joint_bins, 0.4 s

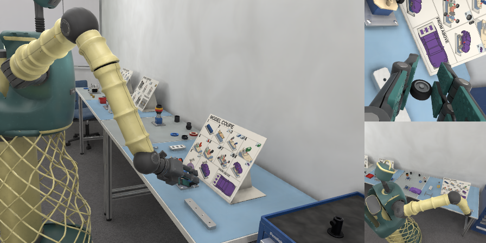R joints 122 34 -9 90 -98 50 -12, 837 -466 973, 64 59 -50, 75 -30 59, 29. Torso joints 754. Base. Camera 832 -1500 1472, -4 96 -26, 100 5 6

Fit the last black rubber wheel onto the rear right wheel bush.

141 114 124 149 127 104 85 45 130 128 128 128
